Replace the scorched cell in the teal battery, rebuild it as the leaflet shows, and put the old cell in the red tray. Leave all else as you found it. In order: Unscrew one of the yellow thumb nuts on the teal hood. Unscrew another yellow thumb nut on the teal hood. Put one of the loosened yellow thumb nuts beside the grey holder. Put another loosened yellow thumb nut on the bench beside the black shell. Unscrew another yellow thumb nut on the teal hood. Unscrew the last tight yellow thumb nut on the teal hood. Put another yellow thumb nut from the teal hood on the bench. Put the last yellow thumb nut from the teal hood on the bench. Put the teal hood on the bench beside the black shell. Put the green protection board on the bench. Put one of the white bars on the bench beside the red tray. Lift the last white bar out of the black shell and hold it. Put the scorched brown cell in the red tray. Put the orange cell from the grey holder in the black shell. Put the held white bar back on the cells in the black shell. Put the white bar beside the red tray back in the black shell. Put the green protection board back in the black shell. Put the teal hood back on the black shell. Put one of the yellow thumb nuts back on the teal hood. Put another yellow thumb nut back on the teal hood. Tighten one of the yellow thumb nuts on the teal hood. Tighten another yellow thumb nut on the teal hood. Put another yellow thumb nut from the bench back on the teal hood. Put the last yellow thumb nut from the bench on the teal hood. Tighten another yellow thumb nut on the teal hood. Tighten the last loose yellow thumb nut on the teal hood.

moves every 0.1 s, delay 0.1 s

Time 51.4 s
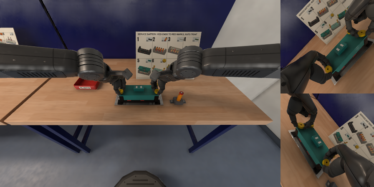C545 R523580337500600501453500588017t516531624i524562625m505563625r490542557l478542552e604517280 L477582336502600500484500401017t514471624i524438626m506439625r490459557l478458551e399515280 E500536

R502500500500460501500 L502499498500459501500e539483514
R501500500499460501500 L502499498500458501500
R501500500499459500500 L502499499500458501500
R501500501499456500500 L502499499500456500500e543495514
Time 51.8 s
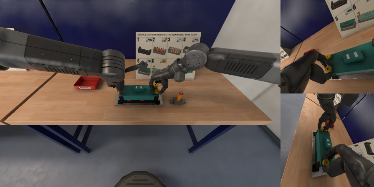C545 R522580337500600501411499546017t515530624i524562625m505562625r490542556l478542551e609528281 L477582337501600501543501410017t514470624i524438626m506438625r490458556l478458551e414509286 E500536

R501500500499452500500 L502499499500451500500t506479493m499509496r500499499
R501500500499448500500 L501499499499447500500
R501500500498445500500e460514528 L501499499499445500500e541508513
R500499500498443500500 L501498498499443500500
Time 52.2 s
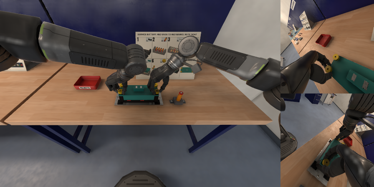C545 R522580336500600501403500476017t515531624i524562625m505563625r490542556l478542551e602539290 L476582337500600502592500461017t515470624i524438626m506439625r490457556l478458551e430508291 E500536

R500499499499444500500 L501498498499443500500
R500499499499449500500e451502519 L501499498499448500500
R500499499499468499500 L502499498499469500500i498514495
R499499498499488499500 L501498498499488500500
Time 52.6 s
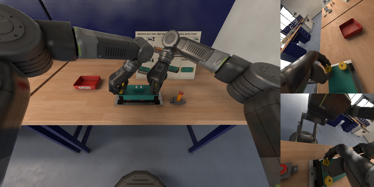C545 R522579335499600500446499416017t515531624i524562625m505563625r490542556l478542551e583541299 L476582336498600502594501535017t516470624i524438626m505439625r490457556l478458551e442514296 E500536

R500499498
hold
Lt502480493m500508497
hold
R499499498
